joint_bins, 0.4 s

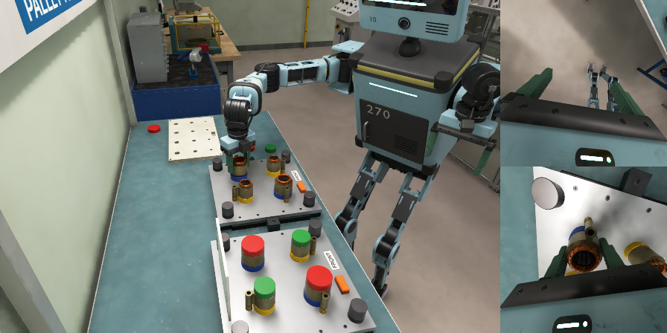R joints 111 32 -90 65 -91 89 -52, 625 -260 957, 0 -1 -100, -100 8 0, 58. L joints -5 123 46 123 121 -85 52, 373 294 1127, 0 0 -100, 0 -100 0, 110. Torso joints 443. Base. Camera 1248 476 1589, -57 -62 -55, -73 68 0

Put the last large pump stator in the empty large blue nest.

126 128 127 129 127 125 128 110 128 128 128 128 128 128 128 255 128 128 128 128
